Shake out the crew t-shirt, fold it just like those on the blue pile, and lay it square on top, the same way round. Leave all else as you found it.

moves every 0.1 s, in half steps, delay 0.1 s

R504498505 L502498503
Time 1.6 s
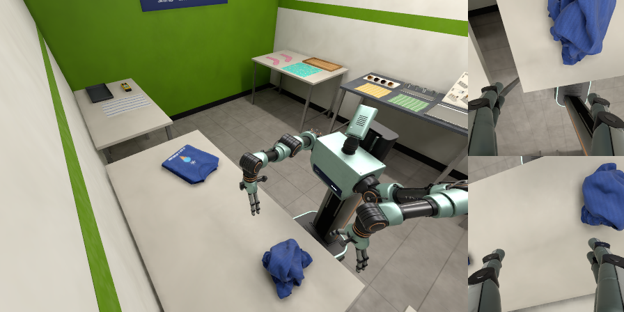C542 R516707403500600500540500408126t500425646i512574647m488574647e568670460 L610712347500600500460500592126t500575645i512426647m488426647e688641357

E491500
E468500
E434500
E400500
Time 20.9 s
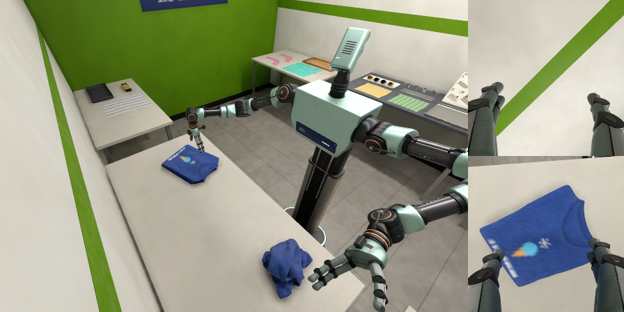C542 R433730535500600500559500420126t500425646i512574647m488574647e512668547 L559632288426497433547426451126t500575645i512426647m488426647e673602346

hold
L509498498500498503500
L517498492501494504500
L524500486502490506500
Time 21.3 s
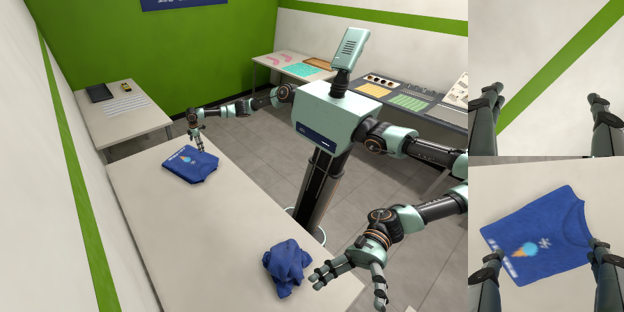C542 R433730535501600500559500420126t500425646i512574647m488574647e512668547 L560632287427497432549427452126t500575645i512426647m488426647e674604345

L532502479503486507500
L538506474506482508500
L546512471508480509500
L553518467509476511500
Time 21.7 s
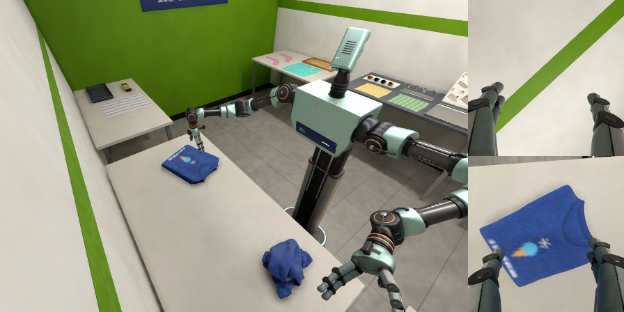C542 R433730535501600500559500420126t500425646i512574647m488574647e512668547 L566634282436496424558432455126t500575645i512426647m488426647e677610345

L560526467512472511500
L566536467516470510500
L567548472520468509500
L568560476523468510500e511564504
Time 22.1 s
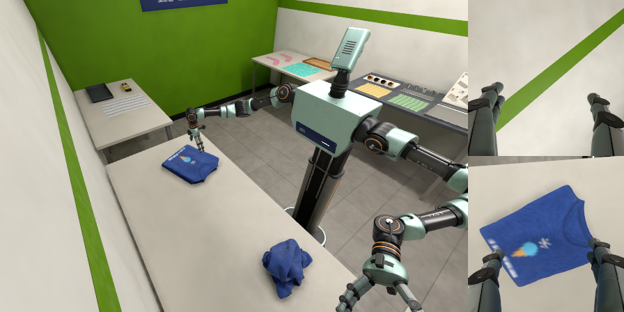C542 R433730535501600500559500420126t500425646i512574647m488574647e512668547 L577640275450499413570440460126t500575645i512426647m488426647e681621346

L569572483526466507500e510570510
L563586493531468503500
L557596503537470501500
L548606515541474500500
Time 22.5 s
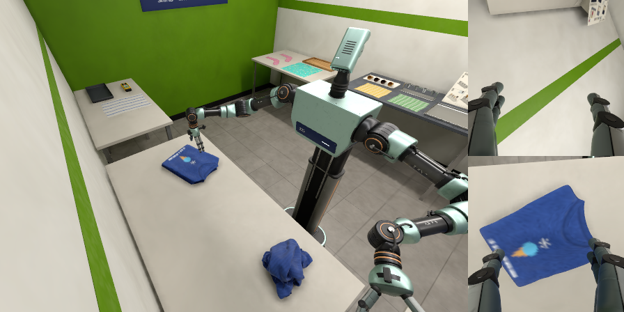C542 R433730535501600500559500420126t500425646i512574647m488574647e512668547 L591659272473520406581451467126t500575645i512426647m488426647e683640348

L535612528543478499500
L522620544547482498500
L508618558550488495500
L494614572552494494500
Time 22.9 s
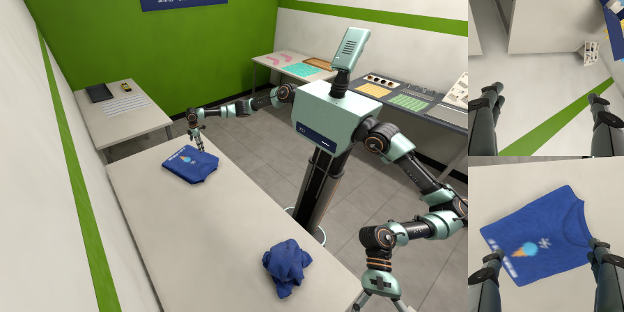C542 R433730535500600500559500420126t500425646i512574647m488574647e512668547 L596681278484545412584460464126t500575645i512426647m488426647e682655352

L480610583553500496500
L469600592552504497500
L461588598550510498500
L452576603550516498500
